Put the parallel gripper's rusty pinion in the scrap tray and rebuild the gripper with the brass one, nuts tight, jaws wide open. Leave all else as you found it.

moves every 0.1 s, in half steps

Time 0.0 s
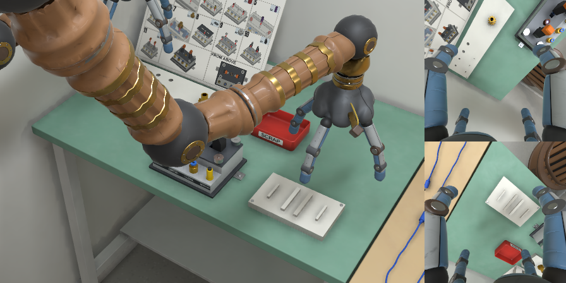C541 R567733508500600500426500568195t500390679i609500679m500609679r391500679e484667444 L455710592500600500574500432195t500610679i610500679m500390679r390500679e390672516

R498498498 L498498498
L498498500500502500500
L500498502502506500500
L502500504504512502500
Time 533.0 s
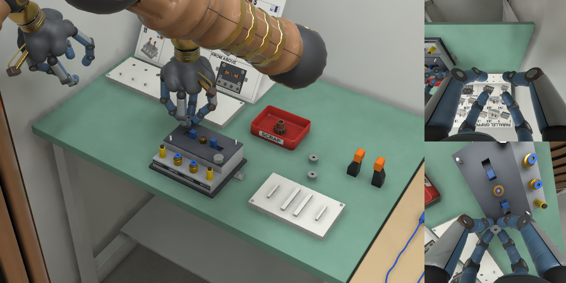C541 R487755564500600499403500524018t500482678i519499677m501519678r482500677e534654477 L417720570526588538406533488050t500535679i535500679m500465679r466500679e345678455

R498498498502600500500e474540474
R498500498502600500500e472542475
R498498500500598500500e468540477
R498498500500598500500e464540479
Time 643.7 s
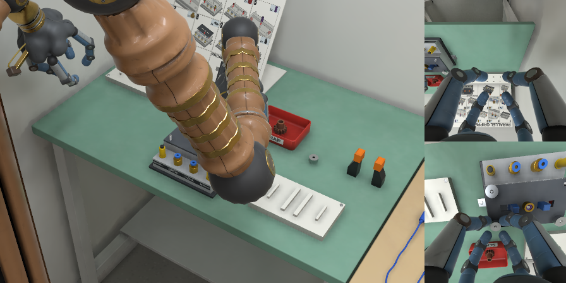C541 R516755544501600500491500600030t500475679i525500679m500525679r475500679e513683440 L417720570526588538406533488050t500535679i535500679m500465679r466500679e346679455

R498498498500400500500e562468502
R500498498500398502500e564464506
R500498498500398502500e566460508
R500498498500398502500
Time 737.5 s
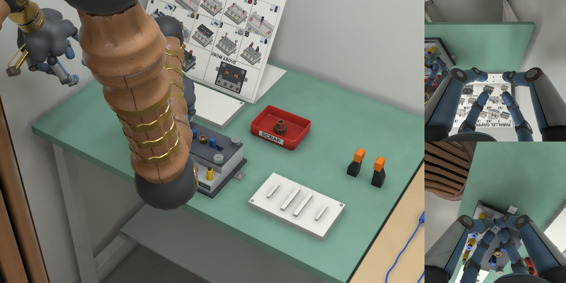C541 R476756548500600500582500557014t500483677i517497677m503517677r483503677e481692444 L417720570526588538406533488050t500535679i535500679m500465679r466500679e346679455

R500496498500508500500
R500496498500510500500t501522485i465514473m492467476r534486474
R500496498502510500500
R500496498502510500500
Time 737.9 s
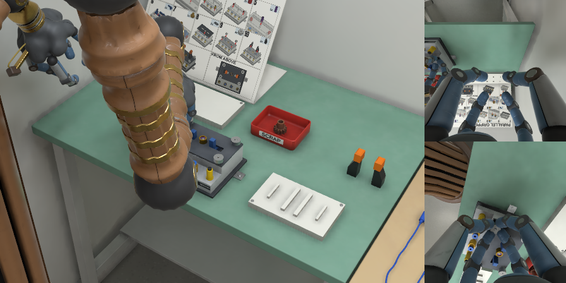C541 R476756548500600500585500553014t500483677i517497677m502517677r483502677e480692444 L417720570526588538406533488050t500535679i535500679m500465679r466500679e346679455

R500496498500508500500t501522485i465515473m491467476r534485474
R500496498500508500500
R500496498500510500500
R500496498500510500500
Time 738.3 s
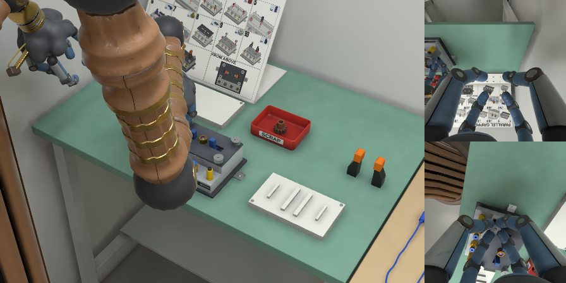C541 R476756548500600500588500548014t500483677i517497677m501517677r483502677e480692444 L417720570526588538406533488050t500535679i535500679m500465679r466500679e346679455

R500498498500498500500t501522485i465516473r534484474
hold
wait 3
Rt501513492i478509486m496481488r521490487
Rt500501499i498501499m500498499r502499499
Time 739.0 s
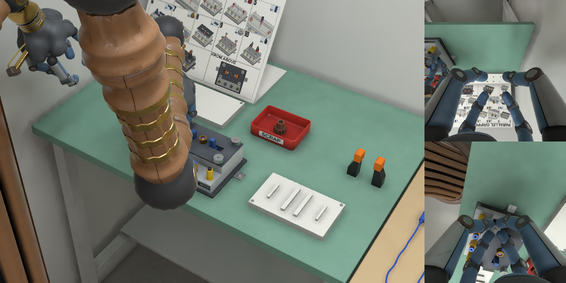C541 R476757548500600500586500550014t500483677i517498677m500517677r483501677e480692444 L417720570526588538406533488050t500535679i535500679m500465679r466500679e346679455

Rt500499500i501500500m500501500r499500500
Rt500499500i501501500m500501500r499500500
Rt500499499i501502499m499501499r499499499
hold
hold
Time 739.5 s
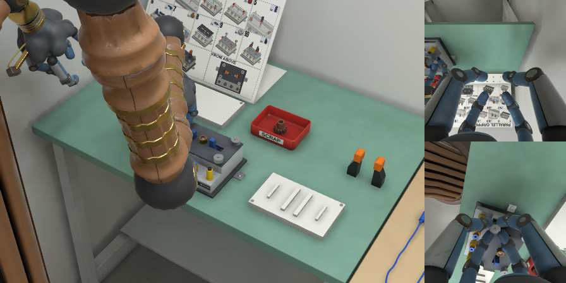C541 R476756548500600500587500549020t500480677i521498677m501519677r480502677e480692444 L417720570526588538406533488050t500535679i535500679m500465679r466500679e346679455

Rr500499500
Ri500501500r500499500
hold
R498496498
R498492498i499501500r500499500
R500488498
R500482496i499500500
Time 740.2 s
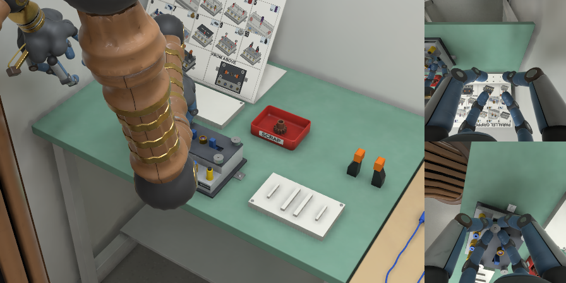C541 R476755548500600500587500549021t500480677i521499678m500520677r479501678e480692444 L417720570526588538406533488050t500535679i535500679m500465679r466500679e346679455

R500476496
R498470496t500499501i501500500m500501501r499500500
R498468498t500498502i502501501m500503502r498500501
R500472498t500497502i503501501
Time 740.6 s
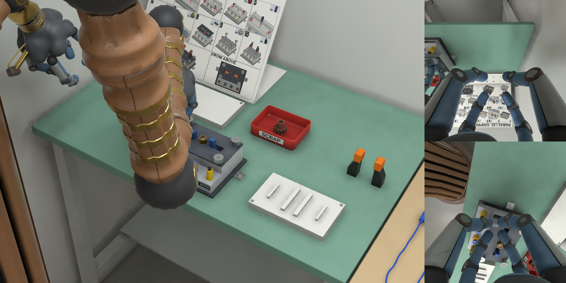C541 R476749548500600500587500549022t500479678i521499678m500521677r479500678e481692444 L417720570526588538406533488050t500535679i535500679m500465679r466500679e346679455

R500480498m500503501r498500501
R500490498
hold
hold
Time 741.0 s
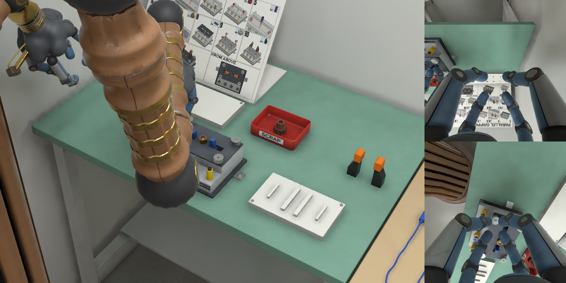C541 R476747548500600500587500549027t500477679i523500679m500524678r477501678e481692445 L417720570526588538406533488050t500535679i535500679m500465679r466500679e346679455

Rt500499500i501500501r499500501
Rt500489504i516500506m500511504r484500506
Rt500463508i553500509m500537508r447500509
Rt500437505i594500495m500566505r406499495
Rt500435499i599500477m500572497r401499477
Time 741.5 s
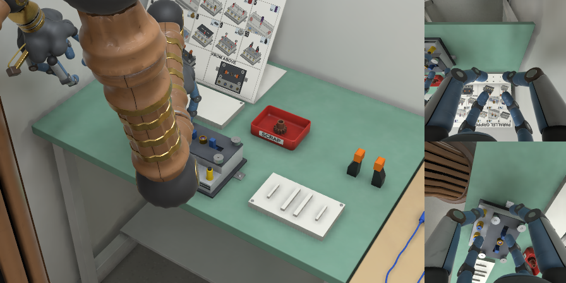C541 R476747548500600500587500549098t500440687i573500688m500558687r427500688e481692445 L417720570526588538406533488050t500535679i535500679m500465679r466500679e346679455

Rt500452492i569500472m500552492r431500472
Rt500473493r469500481
Ri513500489r487500490
Ri507500494r492500494
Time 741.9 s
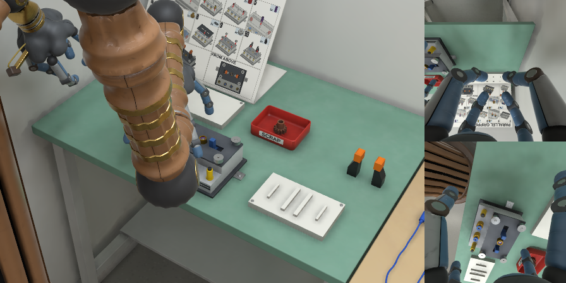C541 R476747548500600500587500549195t500390679i642500661m500608679r359500662e481692445 L417720570526588538406533488050t500535679i535500679m500465679r466500679e346679455

Rt500499499
R500498498t500507500m500498500
R508494497500498500500t500512500m500492500
R518492498500494500500t500512500m500488500
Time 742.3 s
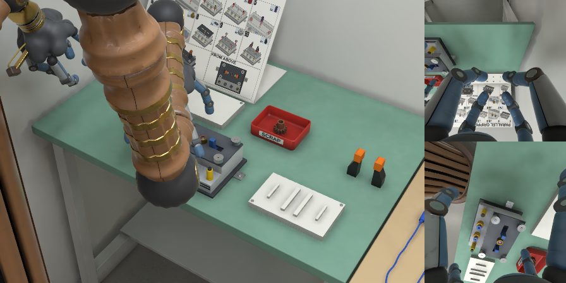C541 R476747548500600500587500549195t500393679i646500657m500608679r355500659e481692445 L417720570526588538406533488050t500535679i535500679m500465679r466500679e346679455

R534488497502492500500t500509500m500489500
R551486495500490500500t500506500m500489500
R565490492500488500500t500505500m500489500
R573494491500488500500t500505500m500489500
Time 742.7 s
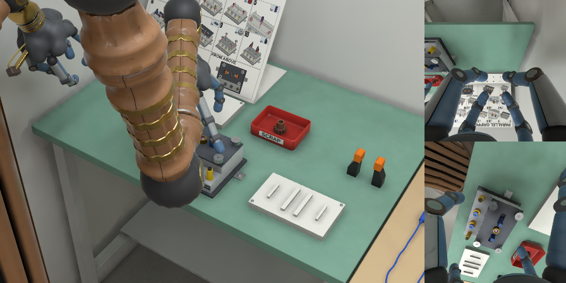C541 R487744547499600500583500557165t500406679i646500657m500591679r356500659e484692445 L417720570527588538406533488050t500535679i535500679m500465679r466500679e346679455

R578498487500490500500t500506500m500489500
R580498485500492500500t500507500m500489500
R580498485500492498500t500508500m500489500
R580498485500492498500t500508500m500489500
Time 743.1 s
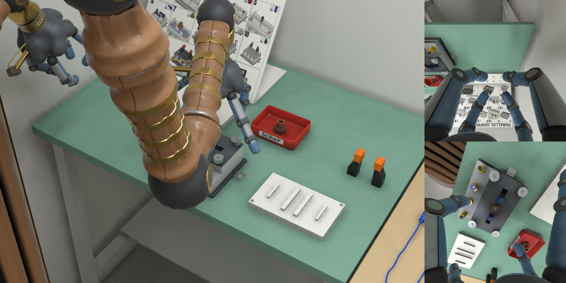C541 R505744545499600500578500563143t500415679i646500657m500577679r356500659e487691444 L417720570526588538406533488050t500535679i535500679m500465679r466500679e346679455

R578500485500492500500t500508500m500489500
R578500487500490500500t500508500m500488500e536492501
R577500489500490498500t500508500m500488500
R577500489500492498500t500508500m500488500
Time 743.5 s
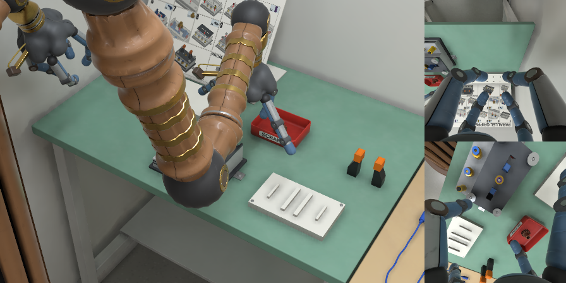C541 R522744542499600500573500568119t500425679i646500657m500564679r356500659e494690443 L417720570527588538406533488050t500535679i535500679m500465679r466500679e346679455

R575500491500492500500t500509500m500488500
R575500491500492500500t500511500m500487500
R577498489500492498500t500512500m500487500
R578500487500492498500t500512500m500487500
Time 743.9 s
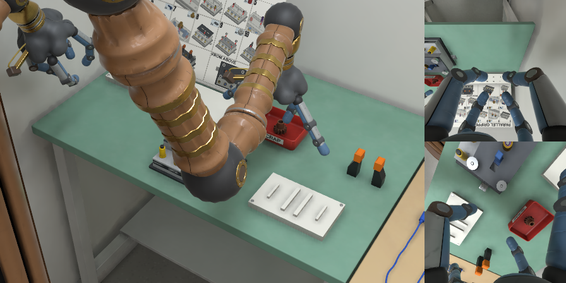C541 R539745540499600500569500573091t500438679i646500657m500549679r356500659e501687444 L417720570526588538406533488050t500535679i535500679m500465679r466500679e346679455

R578500487500490500500t500513500m500487500
R578500487500490500500t500513499m500494499
R579498489500492498500t500513499m500494499
R575498491500492498500t500513500e548478504
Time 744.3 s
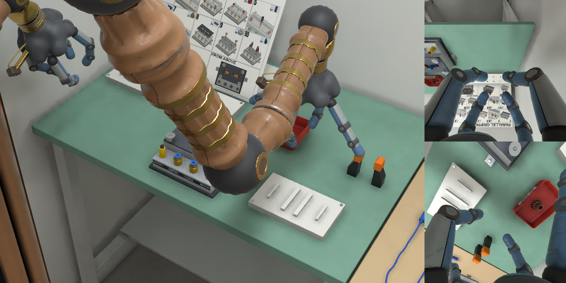C541 R557745538499600500563501578064t500454679i646500657m500538679r356500659e510684446 L417720569526588538406533488050t500535679i535500679m500465679r466500679e345679455

R575498489500492500500t500505500m500499500
R576498485500492500500t500505498i497500502m500489497r500500499
R576502487502492498500t500502500i500501500m500499500r498500498
R573510489502492498500t500504499i500501500m500496498r498500498
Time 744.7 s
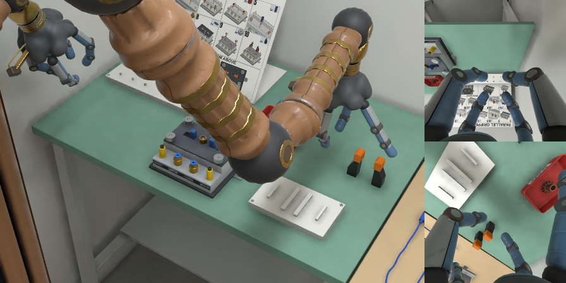C541 R574746536499600500558501582048t500463678i644500659m500531677r358500661e520678447 L417720569526588538406533488050t500535679i535500679m500465679r466500679e345679455

R563518490t500512496i496500504m500486494r500500499
R553522491t500502501i501500500m500503502r496500497
R537520491t500502499i499500501m500497499r497500497
R523512492t500495503i502500498m500510504r497500497
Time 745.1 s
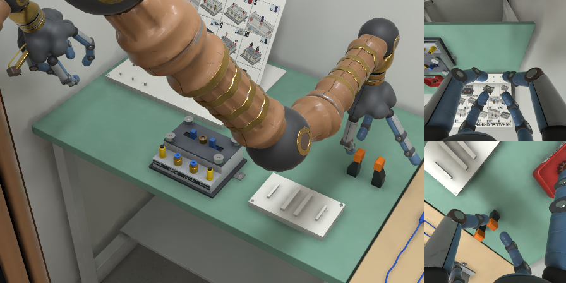C541 R586750534499600500556501583039t500469677i644500659m500527676r359500662e526674449 L417720569526588538406533488050t500535679i535500679m500465679r466500679e345679455

R509504495i502500498r495500496
R500500498r497500497
R498498500i504500496r497500497
Rr495500496
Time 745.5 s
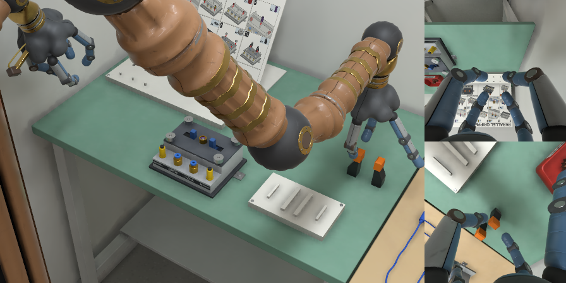C541 R588751533499600500556500583049t500465679i643500660m500534679r360500663e527674449 L417720569526588538406533488050t500535679i535500679m500465679r466500679e345678455

R498498500r495500496
hold
R496498500r496500496
R496498502r498500498
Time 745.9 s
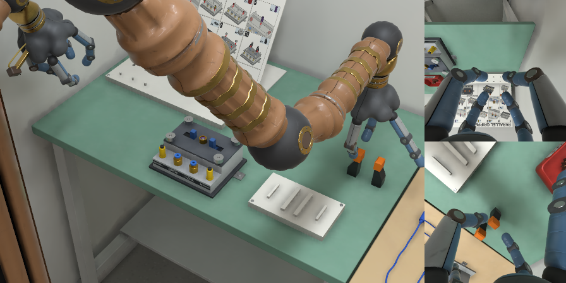C541 R588751534500600500556500583050t500465679i643500660m500534679r355500659e527674449 L417720569526588538406533488050t500535679i535500679m500465679r466500679e345679455

hold
hold
hold
R496502498t500502500i503500498m500499500
R496506496t500506498i501500499m500492497r503500502
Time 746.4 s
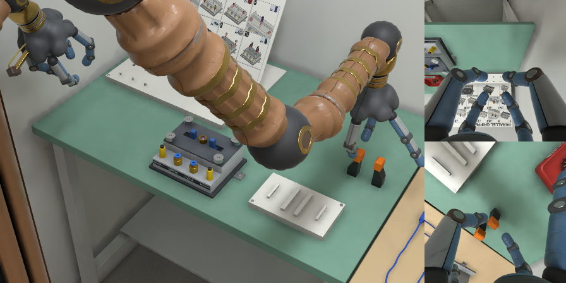C541 R587752534500600500556500583049t500465679i644500660m500534679r354500658e527674449 L417720569526588538406533488050t500535679i535500679m500465679r466500679e345679455

R497516494t500503500i502500498m500498500r500500499
R496526496t500505498i500499500m500493498r501500501
R496534498t500510496i494500505m500487495r504500503
R496536498t500499501i501500499m500502501r499500499
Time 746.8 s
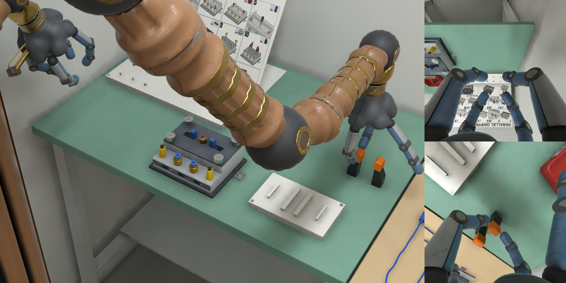C541 R587758533499600500556500583033t500473677i644500660m500526676r356500659e526674450 L417720569526588538406533488050t500535679i535500679m500465679r466500679e345679455

R498532498
R498528498r496500497
R498518498
R498510498t500499500
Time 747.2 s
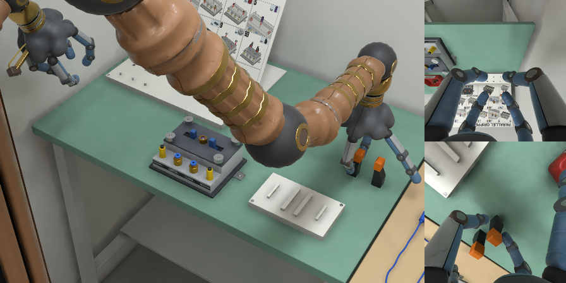C541 R587764533499600500556501583042t500469679i645500658m500531678r354500657e526674451 L417720569526588538406533488050t500535679i535500679m500465679r466500679e345679455

hold
hold
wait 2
Rt500505500m500496500
hold
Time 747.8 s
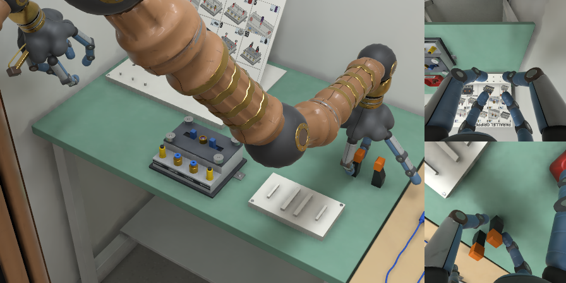C541 R587765533500600500556500583042t500469679i646500658m500531679r354500657e526674451 L417720569526588538406533488050t500535679i535500679m500465679r466500679e345679455

Rt500505500m500495500
Rt500505500m500495500
Rt500505500m500495500
Rt500505500m500495500
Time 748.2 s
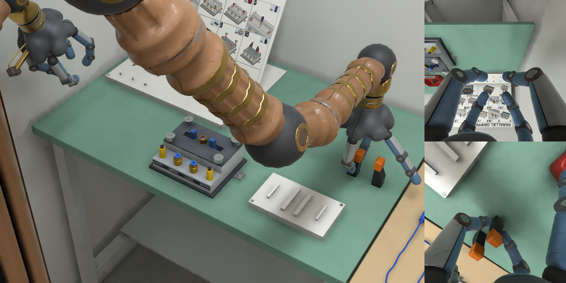C541 R587765533500600500556500583029t500476679i646500658m500525679r354500657e526674451 L417720569526588538406533488050t500535679i535500679m500465679r466500679e345679455

Rt500505500m500495500
Rt500505500m500495500
Rt500505500m500495500
Rt500505497m500493496r501500501
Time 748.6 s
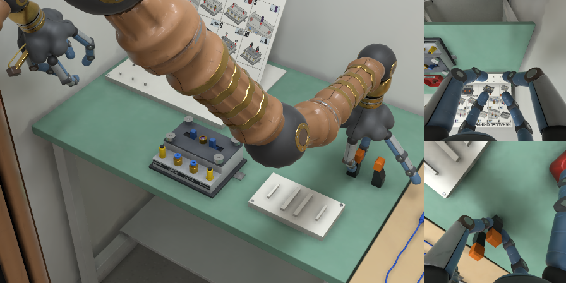C541 R587765533500600500556500583021t500481680i646500658m500521680r354500657e526674451 L417720569526588538406533488050t500535679i535500679m500465679r466500679e345679455

Rt500514491i494500505m500480487r506500505
Rt500522485i492500506m500468478r507500506
Rt500524484i492500506m500466476r508500506
Rt500523485i492500506r508500506
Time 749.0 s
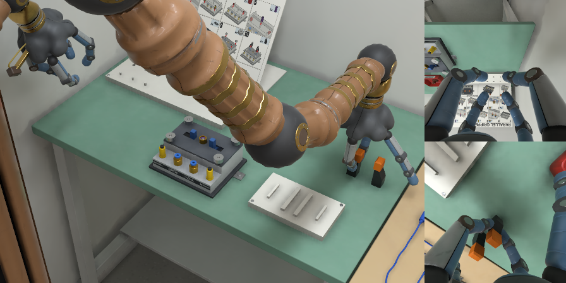C541 R587765533500600500556500583017t500483678i639500663m500520678r360500663e526674451 L417720569526588538406533488050t500535679i535500679m500465679r466500679e345679455

Ri492500506r508500506
Ri492500505r508500505
Ri492500505r508500505
Ri492500505r508500505
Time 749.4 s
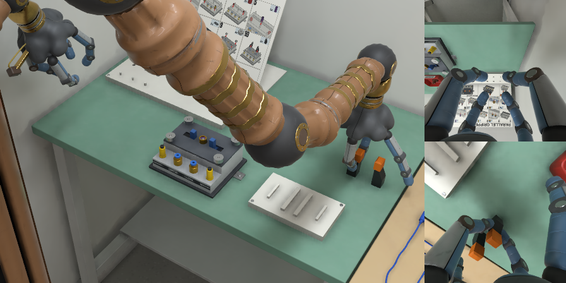C541 R587765533500600500556500583017t500483678i629500670m500520678r370500670e526674451 L417720569526588538406533488050t500535679i535500679m500465679r466500679e345679455

Ri492500505r508500505
R498492500i491500505r509500505
R498482500i492500504r508500504
R496468500
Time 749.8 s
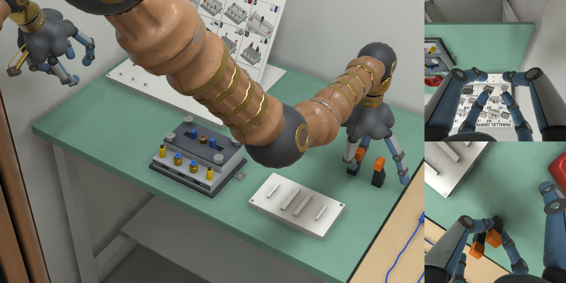C541 R587763533500600500556500583017t500483678i619500676m500520678r380500675e526674451 L417720569526588538406533488050t500535679i535500679m500465679r466500679e345679455

R492452501i496500501r504500502e507498491
R482440504
R463436507
R447440509
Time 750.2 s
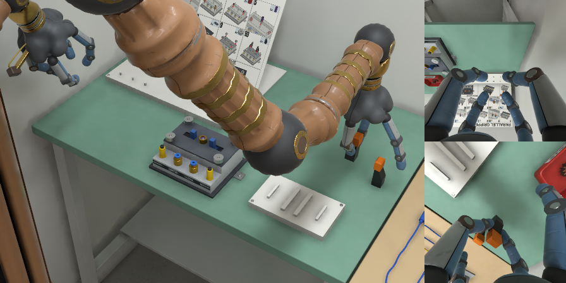C541 R583751534500600501556499583017t500483678i615500677m500520678r384500677e524676448 L417720569526588538406533488050t500535679i535500679m500465679r466500679e345678455

R441446511
R439450510
R433456510
R429466509
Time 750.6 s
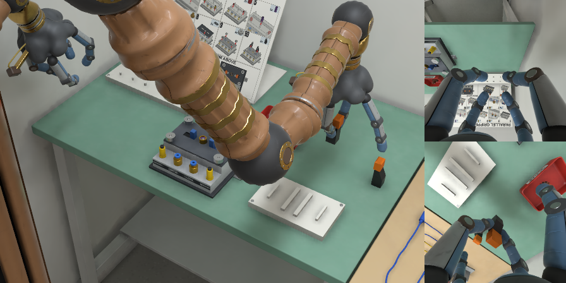C541 R570740536500600501556499583017t500483678i615500677m500520678r384500677e518680446 L417720569526588538406533488050t500535679i535500679m500465679r466500679e345678455

R423480511
R420490513
R420496515
R418500513
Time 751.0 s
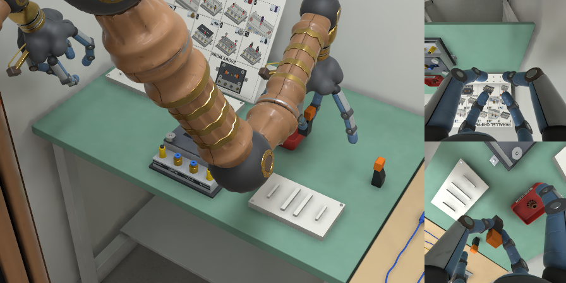C541 R553737539500600500556500583017t500483678i615500677m500520678r384500677e510684446 L417720569526588538406533488050t500535679i535500679m500465679r466500679e345678455

R418498513
R418496515e476510502
R420496513e478508500
R421500511
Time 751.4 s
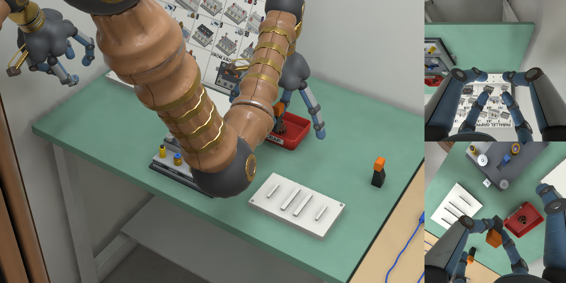C541 R536737542500600500556500583017t500483678i615500677m500520678r384500677e503686445 L417720569526588538406533488050t500535679i535500679m500465679r466500679e345679455

R421500511
R419500511
R419500511
R419500511
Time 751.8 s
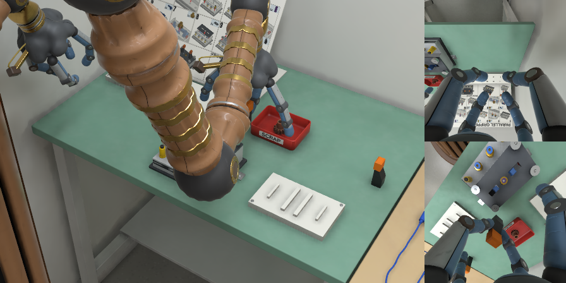C541 R520737545500600500556500583017t500483678i615500677m500520678r384500677e496688446 L417720569526588538406533488050t500535679i535500679m500465679r466500679e346679455

R417500510
R419500511
R423498511
R429500509
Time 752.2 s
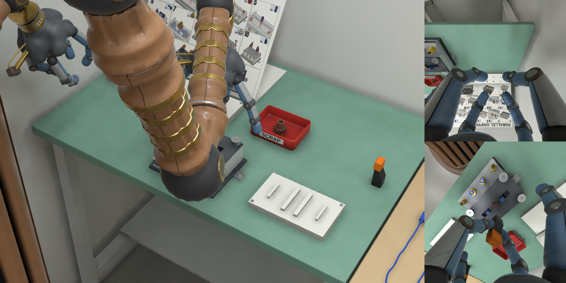C541 R500737548500600500556500583017t500483678i615500677m500520678r384500677e491690447 L417720570526588538406533488050t500535679i535500679m500465679r466500679e346679455

R435504510
R453510508
R478516504
R492514499
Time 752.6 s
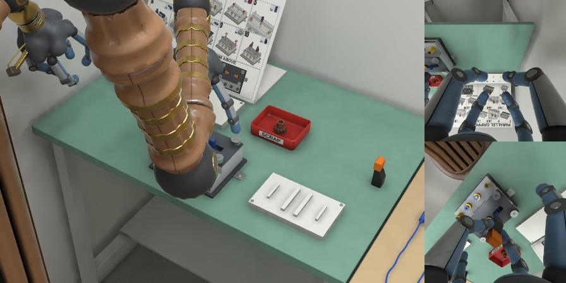C541 R490740550500600500556500583017t500483678i615500677m500520678r384500677e489690448 L417720570526588538406533488050t500535679i535500679m500465679r466500679e346679455

hold
hold
hold
hold
hold
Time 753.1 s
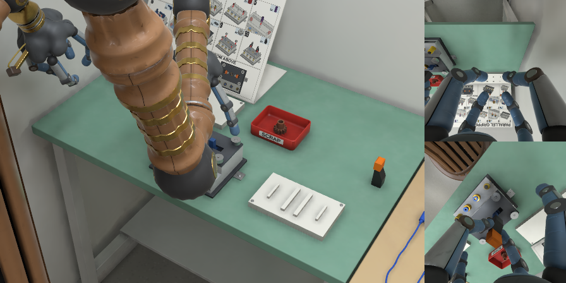C541 R490741550500600500556500583017t500483678i615500677m500520678r384500677e488690448 L417720570526588538406533488050t500535679i535500679m500465679r466500679e346679455

R502498496
hold
hold
hold
